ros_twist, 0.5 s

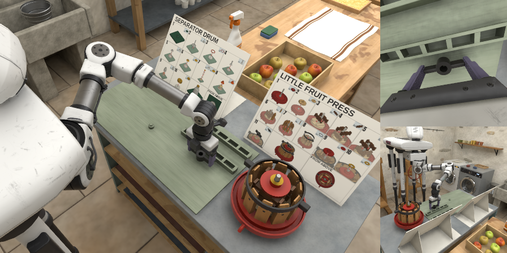R 650 -80 34, 0 0 -100, 2 -100 0, 92. Base. Camera 157 -489 931, 48 45 -75, 70 -71 2

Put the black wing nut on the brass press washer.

twist: {linear: {x: -0.015, y: -0.130, z: 0.190}, angular: {x: 0.00, y: 0.00, z: -0.65}}
gripper: {position: 0.082}
cmd_vel: {linear: {x: 0.000, y: 0.000}, angular: {z: 0.000}}
